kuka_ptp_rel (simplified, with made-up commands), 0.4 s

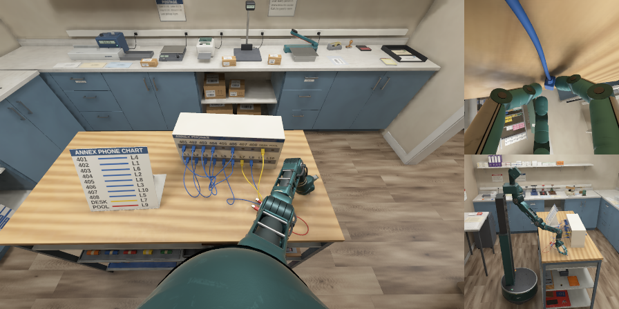R joints 28 41 40 -30 -79 -4, 569 -372 24, 46 -57 -68, 84 4 53, 19, tips 0 -9 152, 25 15 152, -14 8 152. Torso joints 796. Base. Head 0 50. Camera 107 0 786, 64 0 -77, 0 -100 0

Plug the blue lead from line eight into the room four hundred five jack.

PTP_REL {A1 0.18, A2 -0.19, A3 0.12, A4 -0.02, A5 0.16, A6 -0.11}
GRIP(19.3)
SET_index({index_x -0.8, index_y 0.2, index_z 1.1})
